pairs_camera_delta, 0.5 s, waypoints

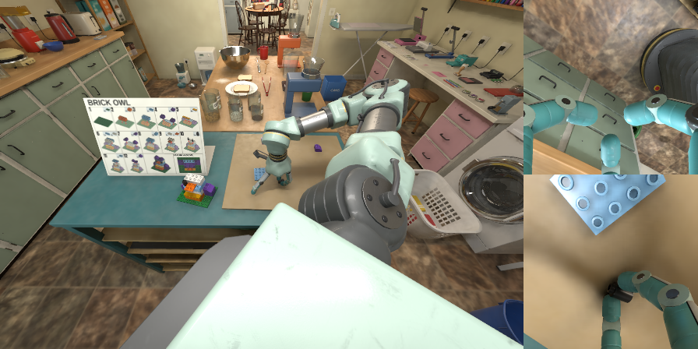R 69 28 692, 11 59 80, 88 -43 20, 79, tips 0 -111 126, 15 8 149, -12 8 147. L -524 388 118, 0 64 76, 41 -70 59, 27, tips 0 22 133, 18 -11 133, -18 -10 133. Base. Head -54 50. Camera 1433, 0 -64 -77

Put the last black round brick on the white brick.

R: position x=+0 y=-1 z=-1 rotation rx=-0.2 ry=-0.1 rz=+0.0 grip=-17 thumb thumb_x=+0 thumb_y=+0 thumb_z=+0 index index_x=-5 index_y=-3 index_z=-2 middle middle_x=+14 middle_y=-3 middle_z=-6 | L: position x=+0 y=+0 z=+0 grip=-1 thumb thumb_x=+0 thumb_y=+0 thumb_z=+0 index index_x=+0 index_y=+1 index_z=+0 middle middle_x=+0 middle_y=+0 middle_z=+0 | base forward=+0 left=+0 turn_left=+0.0
